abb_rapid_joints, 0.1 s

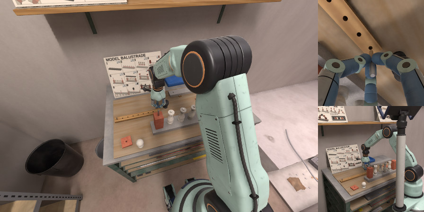R joints -9 29 93 -2 50 76, 514 82 80, 0 0 -100, 40 -92 0, 3, tips 0 -8 146, 9 5 146, -8 5 147. Torso joints 280. Base. Head -14 50. Camera 47 191 646, 62 -16 -77, -24 -97 0
MoveAbsJ [-8.9,29.1,93.1,-1.5,50.3,76.1], vmax, fine, tool0;
g_MoveTo 2.9;
Set_thumb [0.0,-8.3,146.3];
Set_index [9.2,4.8,146.5];
Set_middle [-8.5,4.5,146.8];
Set_torso [280.0];
Set_base [0.0,0.0,0.0];
Set_head [-14.0,49.9];

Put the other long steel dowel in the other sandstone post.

MoveAbsJ [-8.8,26.7,92.0,-1.5,53.8,75.8], vmax, fine, tool0;
g_MoveTo 0.0;
Set_thumb [0.0,-0.3,141.6];
Set_index [-0.7,-0.8,140.7];
Set_middle [2.7,-1.5,140.6];
Set_base [0.2,-0.1,0.0];
Set_head [-14.0,50.0];
